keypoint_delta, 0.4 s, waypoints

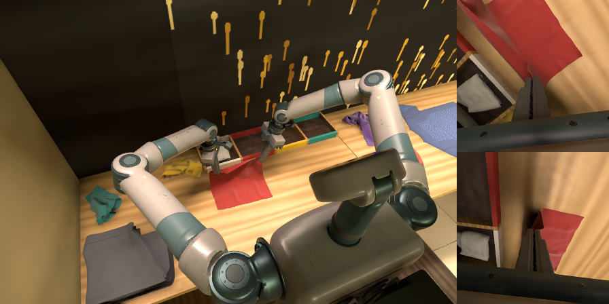R 145 977 867, -26 96 -9, 33 0 -94, 2. L -58 980 797, 13 99 5, -21 7 -97, 2. Base. Camera 1097, -1 73 68, 100 1 0

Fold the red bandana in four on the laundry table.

R509506468495497523492501532 L504507487499499504498500495 B500500500
